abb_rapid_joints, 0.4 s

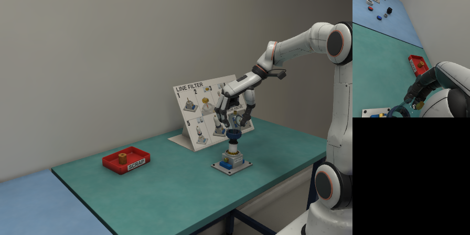R joints 32 3 104 15 88 -124, 524 -119 188, 3 2 -100, 59 81 4, 41, tips 21 35 176, 34 98 178, 9 97 178, -14 60 80, -31 59 73. Torso joints 437. Base. Camera -217 821 614, 71 -62 -33, -66 -76 0
MoveAbsJ [31.8,3.4,103.7,15.2,87.6,-123.8], vmax, fine, tool0;
g_MoveTo 41.1;
Set_thumb [21.1,35.2,175.9];
Set_index [33.5,98.1,177.5];
Set_middle [9.0,97.1,177.5];
Set_ring [-14.1,60.2,80.0];
Set_little [-31.2,59.1,72.6];
Set_torso [437.4];
Set_base [0.0,0.0,0.0];

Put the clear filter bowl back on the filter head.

MoveAbsJ [31.8,4.4,105.3,16.5,85.7,-124.4], vmax, fine, tool0;
g_MoveTo 26.3;
Set_thumb [23.7,61.6,168.6];
Set_index [31.7,84.8,174.5];
Set_middle [8.8,83.8,173.1];
Set_ring [-14.3,60.5,79.9];
Set_little [-30.7,59.1,72.4];
Set_base [-0.1,-0.1,0.0];
